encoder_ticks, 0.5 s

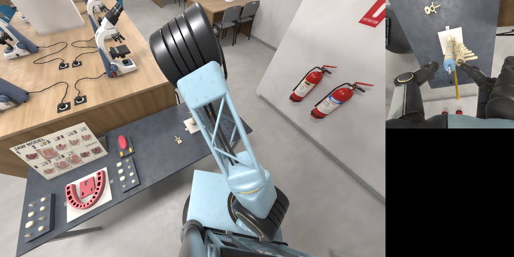R joints -56 40 -44 96 32 58 -22, 681 302 365, -1 0 -100, 92 40 -1, 49, tips 0 -37 176, 30 122 160, 0 35 178, -30 116 165. Torso joints 580. Camera 9 215 997, 54 9 -84, 16 -99 0
1411,2503,1552,3141,2413,2705,1795,49,0,-37,176,30,122,160,0,35,178,-30,116,165,580

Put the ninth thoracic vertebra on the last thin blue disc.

1380,2471,1571,3155,2380,2699,1706,50,0,-38,176,30,124,157,0,35,178,-30,125,156,580
